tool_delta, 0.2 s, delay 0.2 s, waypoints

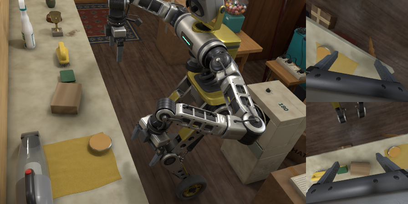R -83 622 1014, 0 100 0, 34 0 -94, 110. L 57 793 648, -24 97 1, 58 15 -80, 110. Camera 883, 8 65 75, 99 -12 0

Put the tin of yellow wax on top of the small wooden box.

R500500500 L482424505500490515500
